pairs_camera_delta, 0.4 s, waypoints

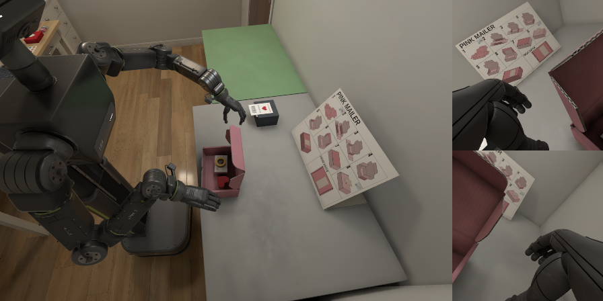R -64 172 731, 30 50 81, 94 -2 -33, 64, tips 13 1 104, 17 78 106, 3 78 106, -10 78 102, -23 76 91. L 33 -127 923, 2 75 66, -99 -9 13, 50, tips 13 -8 105, 17 -70 105, 4 -71 105, -11 -72 102, -23 -73 91. Base. Camera 867, -3 -56 -83

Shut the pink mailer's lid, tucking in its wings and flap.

R: position x=+16 y=+0 z=+0 rotation rx=+1.7 ry=-2.0 rz=-3.0 grip=-2 thumb thumb_x=+0 thumb_y=+2 thumb_z=+0 index index_x=+0 index_y=+0 index_z=+0 middle middle_x=+0 middle_y=-2 middle_z=+0 ring ring_x=+0 ring_y=-1 ring_z=+0 little little_x=+0 little_y=+2 little_z=+0 | L: position x=+1 y=-1 z=+1 rotation rx=-1.9 ry=+1.3 rz=+1.0 grip=+1 thumb thumb_x=+0 thumb_y=+0 thumb_z=+0 index index_x=+1 index_y=+0 index_z=+0 middle middle_x=+0 middle_y=+0 middle_z=+0 ring ring_x=+0 ring_y=+0 ring_z=+0 little little_x=+0 little_y=-1 little_z=+1 | base forward=+0 left=+0 turn_left=+0.0
